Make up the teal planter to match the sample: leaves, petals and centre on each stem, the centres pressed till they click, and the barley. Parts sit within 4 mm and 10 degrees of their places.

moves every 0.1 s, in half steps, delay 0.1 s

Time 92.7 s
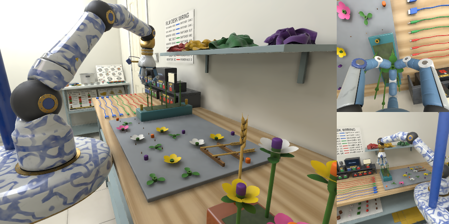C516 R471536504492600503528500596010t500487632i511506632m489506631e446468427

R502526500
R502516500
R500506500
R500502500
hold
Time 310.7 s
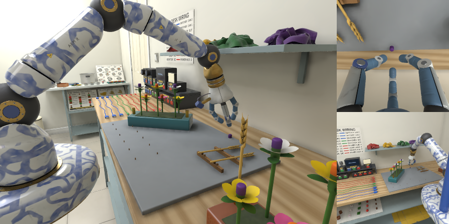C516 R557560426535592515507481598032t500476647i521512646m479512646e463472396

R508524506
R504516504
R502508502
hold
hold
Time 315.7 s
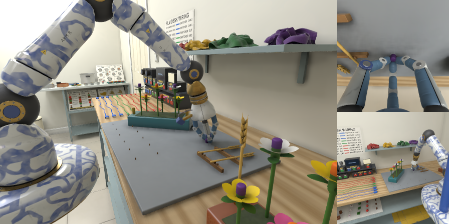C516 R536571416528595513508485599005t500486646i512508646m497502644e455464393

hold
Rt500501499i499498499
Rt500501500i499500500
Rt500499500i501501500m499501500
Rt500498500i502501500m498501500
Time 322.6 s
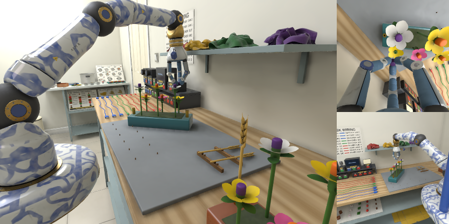C516 R510529469505600501423503564009t500488646i510506647m489506646e450473411

R500542504498498508500
R500528500498498506500
R500516500
R500508500
hold
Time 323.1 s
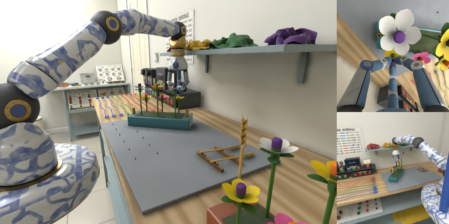C516 R510536470500600500422500562009t500488646i510506647m489506646e453477412

R500500498
hold
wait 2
R502502500
R502506498i491493494m508495496
R500510498
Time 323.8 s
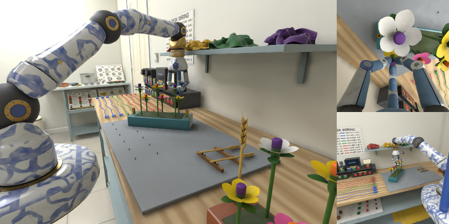C516 R510537469500600500422500562009t500488646i510506647m489506646e453477412

R500510498
R500510500
R500510500
R500510500
R500508500
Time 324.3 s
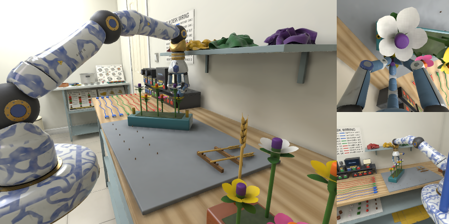C516 R510540469500600500422500562009t500487646i510505646m488506646e453477412

R500506498
R500506498
hold
R500500500
hold
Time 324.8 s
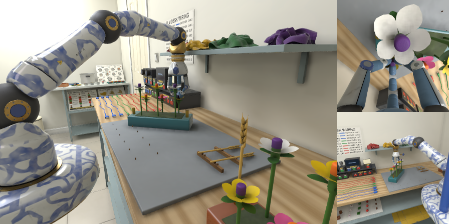C516 R510541469500600500422500562009t500488646i510505646m488506646e452477412

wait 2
R502498498t500506497i492495496m507496497
R502496498t500503499i497498499m503498499
Rt500499500i501500500m499500500
R500494500
R500494500t500498500i501500499m499500499
R500492500t500497500i501501499m498501499
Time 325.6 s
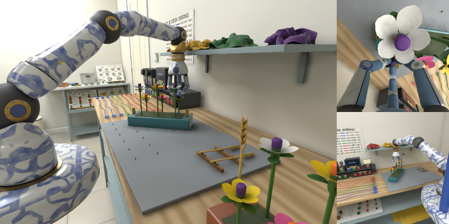C516 R510540469500600500422500562013t500486646i512506647m487507647e453477412

R500484500t500495500i504503500m496502500
R500470498502500498500t500495500i505503500
R500442492502500494500i504503500
R502420484502500492500m499501500
R504430468500500500500
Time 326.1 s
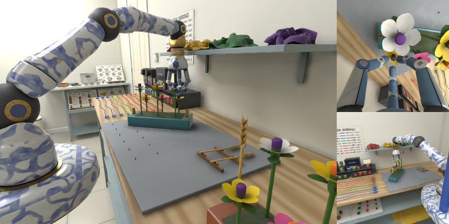C516 R511530468504600501422502562023t500481646i517509646m483509647e451473410

R507452452498500508500
R507470452496500508500
R504480462
R502486476
R502490484e494492498
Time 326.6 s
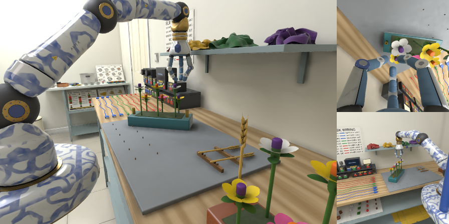C516 R512519457500600500422500562024t500480646i517510646m483510646e451468404

R502494492
R500496498
hold
R500500500
hold
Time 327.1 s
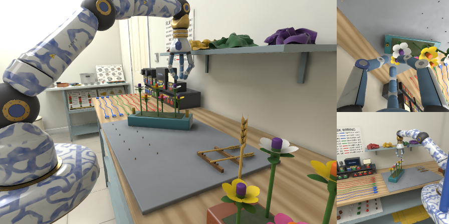C516 R512518456500600500422500562024t500480646i517510646m483510646e451468404

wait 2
Rt500498501i502501501m498501501
Rt500486504i512507504m488507504
Rt500465506i531518506m469518506
Rt500452502i543525502m455526501
Rt500453496i542524496m458525496
hold
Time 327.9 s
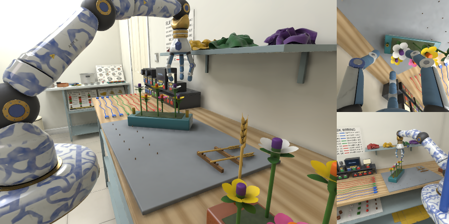C516 R512518456500600500422501562103t500440652i551529652m449529652e451468404

Rt500485496
Ri505503498
Rm498501499
Ri500500499
R502494494500506500500t500511500i495497500m505497500
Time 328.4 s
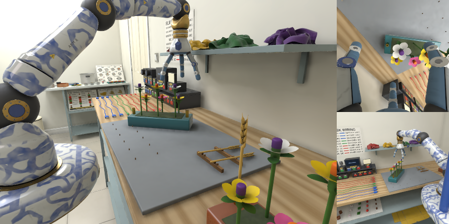C516 R512518456500600500422501562142t500417647i570540647m429541647e451468404

R506486484500514500500t500513500i490494500m510494500
R512488470500524500500i490494500m510494500
R517498458500532502500t500507499i490495499m509495499
R517508454500536502500t500506500i490495500m509494500
R517512454500538500500t500505500i490494500m510494500
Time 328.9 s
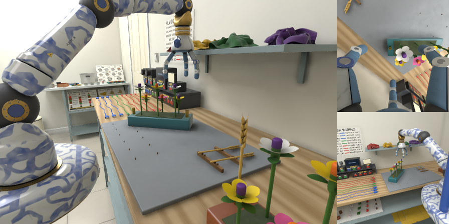C516 R515517449499600500436500577118t500432647i557533646m442534647e451465400

R513512460498538500500t500506500i489494500m510494500
R514512464498538500500t500507500i490494500m510494500
R514514466498538500500t500508500i490494500m510494500
R514514466498538500500t500508500i490494497m510494499
R512512468498536500500t500508500i490494494m510494495
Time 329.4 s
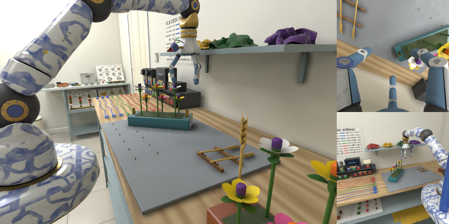C516 R519521438499600499468500595088t500443647i542524647m457525647e450463397

R512512470498536500500t500508500i490494490m511494491
R510512472500536500500t500509500i489494489m511494488
R510512472498538500500t500511496i490494492m510494491
R510512474498538500500t500512491i491495495m509495494
R510514474498538500500t500512488i492495499m509495498
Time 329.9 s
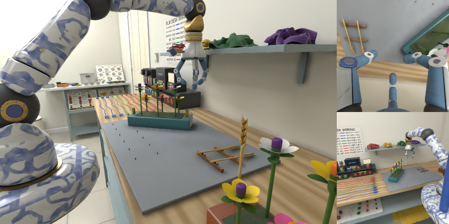C516 R522524430498600499504501600053t500458645i526515634m473515634e451462396

R510512472498536500500t500511489i495497499m506497499
R510512474498536500500t500509494i496497500m505497500
R510512476498538500500t500507498i497498500m503498500e502504506
R510512476498538500500t500506500
R510512476498538500500t500505500
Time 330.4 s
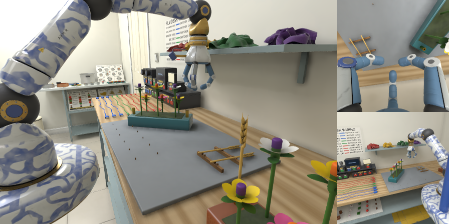C516 R525528423497600498539503592030t500473633i518510633m482510633e451462396

R510514474498538500500t500505500
R510514476498536500500t500503499i498499499m502499499
R508512476498536500500t500504498i495497497m505497497
R508512476498538500500t500501499i499500499m501499499
R510514476498538500500t500501501i501501501m499501501
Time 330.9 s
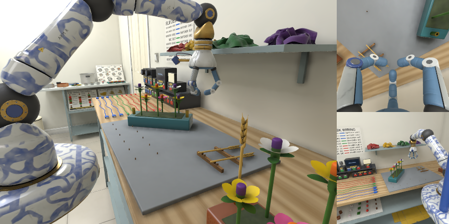C516 R528532417496600498569504572021t500480632i515508631m485509631e453463396

R510514476498538500500t500500501
R510512476496538498500i502501501
R510512476496536498500
R508514476498536500500
R508514476498538500500
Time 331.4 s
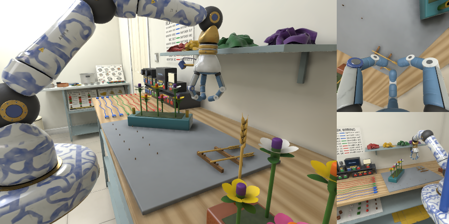C516 R530536410495600497590506543024t500480633i517510633m483510633e455465396

R510512476498538500500
R510512476496538500500e508512508
R510514476496538500500
R508516478496536498500
R508514474498536498500
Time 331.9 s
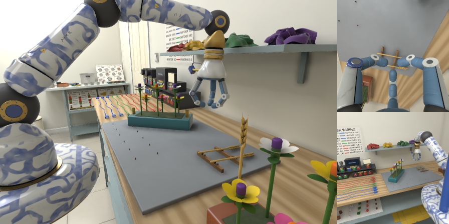C516 R533540403494600497600507507024t500480633i517510633m483510633e457467397

R510514474498538500500
R510516474496538500500
R510516476496536498500
R510516474496536498500
R510518472496538500500
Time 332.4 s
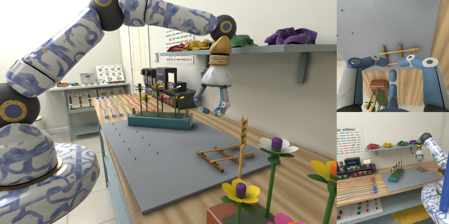C516 R535544397493600496596506472024t500480633i517510633m483510633e460470397

R510518474496538500500
R510518474496536498500
R510520470496538498500
R512522470498538498500
R512524470496536498500e516520504
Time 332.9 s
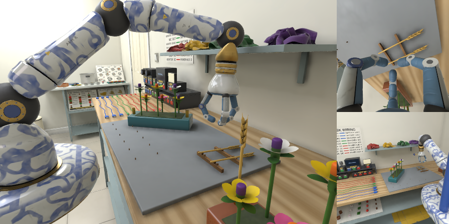C516 R538549389492600496579504439024t500480633i517510633m483510633e464474396

R510526468496538500500e516524504
R510528468496538500500
R512530466496534498500
R510534470496530498500
R506536478496524498500
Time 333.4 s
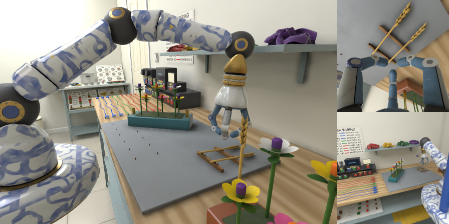C516 R542557380491599495554501416024t500480633i517510633m483510633e469480396

R502536484498518498500
R500530490500510500500
R498522496500504500500
R498512500
R498504502
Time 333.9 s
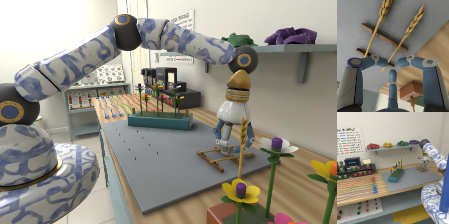C516 R542566377490599495544500410024t500480633i517510633m483510633e471483396

R500502500
hold
hold
R500500500
R502508502
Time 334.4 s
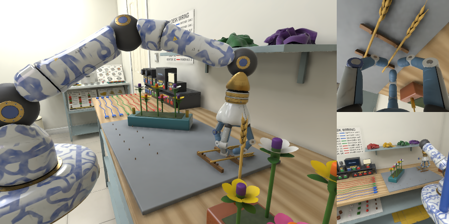C516 R542566377491599495544500410024t500480633i517510633m483510633e471483396

R502518502
R500524502500502500500
R498524500
R500518500
R500510500
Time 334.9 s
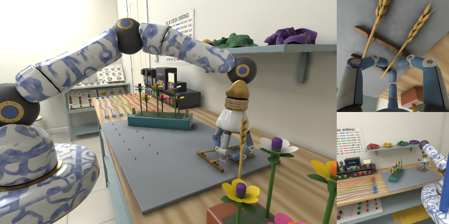C516 R542572377490599495543500410024t500480633i517510633m483510633e473486397

R500506500
hold
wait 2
Rt500505500i496498500m504497500
hold
Rt500505500i496498500m505497500
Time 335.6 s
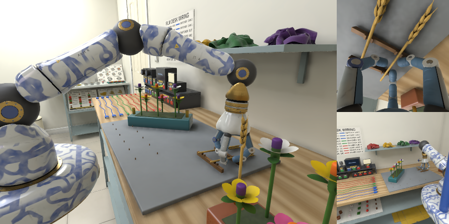C516 R542573377490599495543500410020t500482633i516509633m484509633e473486397

Rt500504500i496497500m505497500
Rt500504500i496497500m505498500
Rt500504500i496497500m505497500
Rt500504500i495498500m505497500
Rt500499500i495498500m505497500
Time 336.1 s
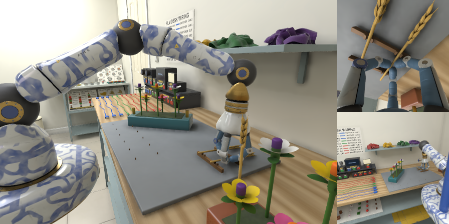C516 R542573377490599495543500410007t500488633i510506633m491505633e473486397

Ri495497499m505497499
Rt500501499i497498499m502499498
R500488500t500504498i497498497m504498496
R502466502t500505498m504498496
R502450512508494502500i497498497
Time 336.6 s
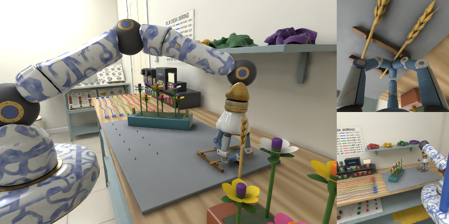C516 R542571377490599495543500410002t500488633i507504633m494504633e472484397

R498446528518484504500
R495450540524476504500
R491460544528476504500e496480482
R491470544528476504500
R493474540528476504500
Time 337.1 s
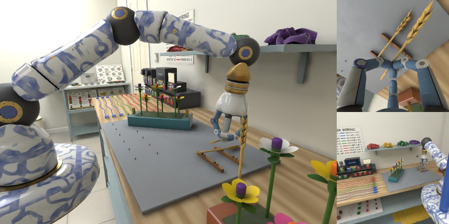C516 R541558387487598512558517420002t500489633i507505633m494504633e471478392

R490476538528474504500
R490480536530476502500
R490482536530476500500
R492484534530476500500
R492484534530478498500
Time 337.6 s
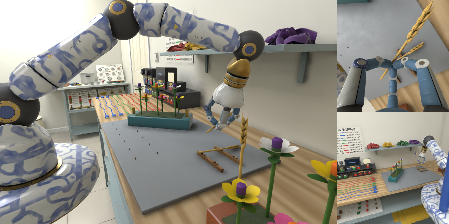C516 R538552398481592534575536444002t500489633i507505633m494504633e472476385

R492486532530478498500
R490486534530478496500
R492486534532478494500
R490486532532480494500
R490486532532480494500
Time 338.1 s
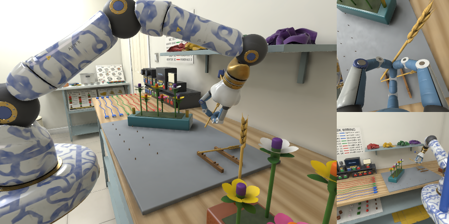C516 R535547408475581553585544473002t500489633i507505633m494504633e473476381

R492486532532480494500
R492488532532482492500
R490490532532484492500
R490488534532482492500
R490488534532482492500e514518498
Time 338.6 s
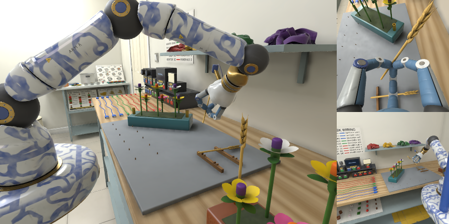C516 R532543419468562571591540505002t500489633i507505633m494504633e476477377

R490490536532482494500e516522500
R490488538532482496500
R490488538532482498500
R491488540534482498500
R489490544534482498500
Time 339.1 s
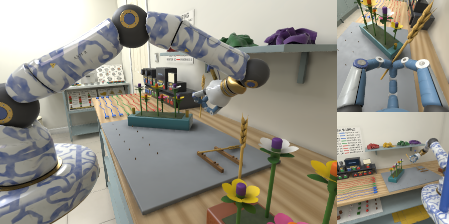C516 R529539428458543580590532530002t500489633i507505633m494504633e481485376

R489490544534484498500
R487490546534486500500
R485490550536486500500e518540498
R483490554536488498500e518540500
R483492554534492498500
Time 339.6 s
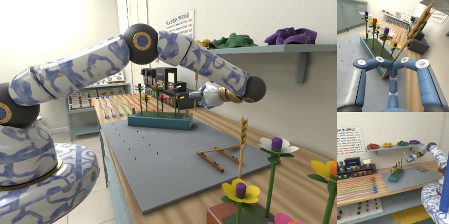C516 R525536442446518582584517551002t500489633i507505633m494504633e485495376

R481496552530496496500
R481500546524498494500
R482504536518500496500
R484508526510500498500
R488508518
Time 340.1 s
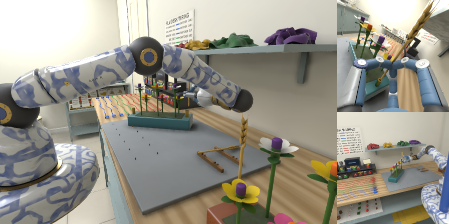C516 R520535454444501583583501556002t500489633i507505633m494504633e486499380

R492506512502502500500
hold
R500500500
hold
hold
hold
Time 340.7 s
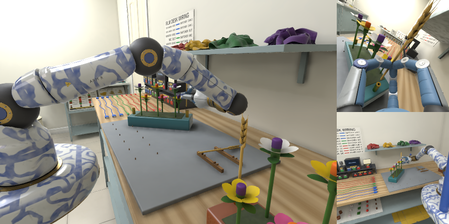C516 R519536456444500583583500556002t500489633i507505633m494504633e486499381

R500502498
R502506498
R502510496
R502510496
R502508496
R504508496
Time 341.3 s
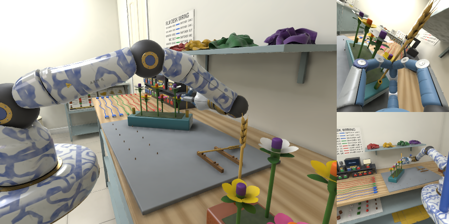C516 R520539455444500583583500556002t500489633i507505633m494504633e487501380

R502510498
R500510502
R498508506
R498508506
R500500500
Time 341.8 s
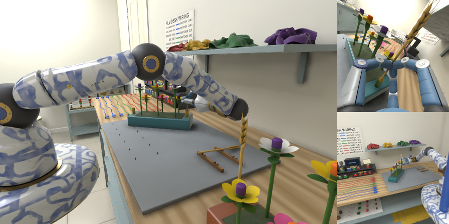C516 R520541456444500583583500556002t500489632i507505633m494505633e487503381

hold
hold
hold
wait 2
R500494498
R500488498
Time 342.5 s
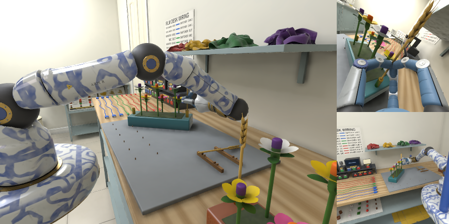C516 R520540455444500583583500556002t500489632i507505633m494505633e487502380

R500486500
R500486500
R500488500
R500492500
hold
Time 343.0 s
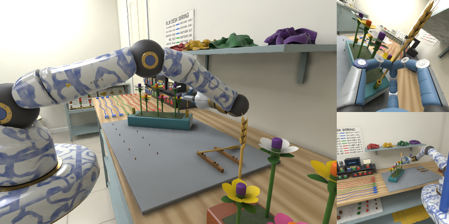C516 R520537455444500583583500556002t500489632i507505633m494505633e486500380

hold
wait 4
R500506498
R500510498
R500510496
R498510498
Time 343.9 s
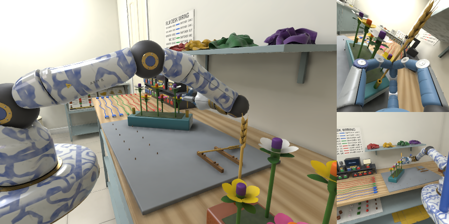C516 R520539455444500583583500556002t500489632i507505633m494505633e487501380

R498510502
R498510504
R498510506
R498508506
R498506506
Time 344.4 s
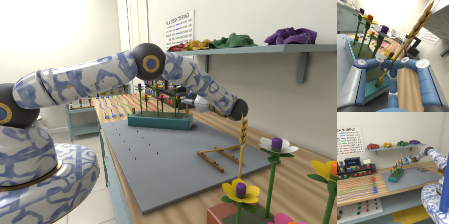C516 R520541456444500583583500556002t500489632i507505633m494505633e487503381

R498506504
R500508502
R500510500
R500510498
R500510498
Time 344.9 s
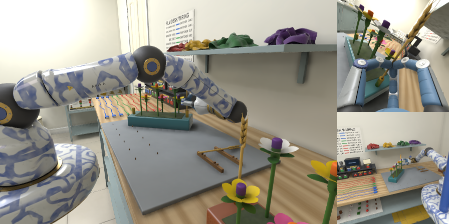C516 R519544457444500583583500556002t500489632i507505633m494505633e487505381

R500512500
R500512500
R500510498
R500510498
R500510500
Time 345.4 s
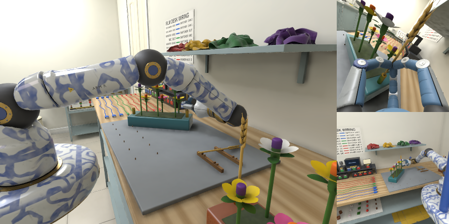C516 R520547456444500583583500556002t500489632i507505633m494505633e488507381

R500512500
R500510500
hold
R500500500
hold
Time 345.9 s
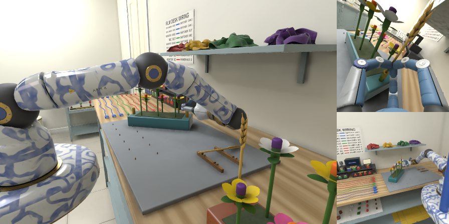C516 R520549456444500583583500556002t500489632i507505633m494505633e488508381

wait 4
Rm503497497
Rt500500499i500499498m499499498
Rt500496500i505502499m494502499
Rt500494500i507503500m491504499
Ri507503501
Ri504502501
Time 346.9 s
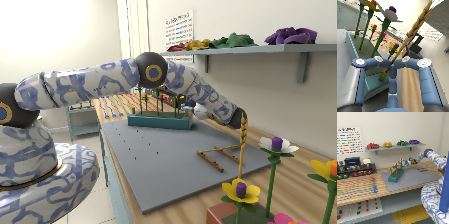C516 R520549456444500583583500556015t500484632i513507632m487508632e488508381

hold
hold
R502498494
R512498480
R515500460498502498500
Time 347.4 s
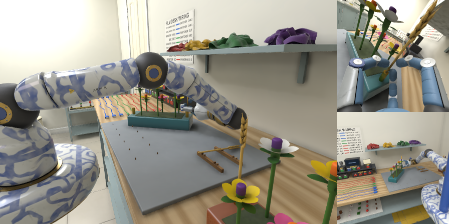C516 R520549455444500583583500556018t500483632i514508633m485509632e489509380

R505500438494506490500
R491494424490512482500
R479482424486518478500
R471474430486520476500
R467474438486518478500
